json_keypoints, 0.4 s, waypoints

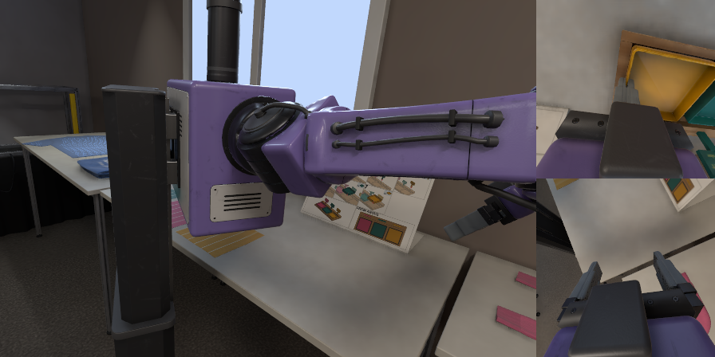R 469 -279 246, -11 63 -77, 99 17 0, 94. L 331 421 34, 0 1 -100, -42 91 1, 2. Base. Camera -112 -601 473, 40 87 -29, 92 -40 8
{"right": {"points": [482.6, -355.0, 337.9, 413.3, -288.7, 246.0, 525.6, -269.2, 246.0]}, "left": {"points": [330.8, 419.9, 154.2, 326.2, 430.9, 34.2, 335.7, 410.7, 34.1]}, "base": [0.0, 0.0, 0.000]}

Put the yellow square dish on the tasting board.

{"right": {"points": [482.9, -353.5, 337.4, 413.5, -287.4, 245.4, 525.8, -267.9, 245.4]}, "left": {"points": [329.4, 420.6, 150.5, 320.5, 440.7, 30.6, 338.5, 402.4, 30.3]}}
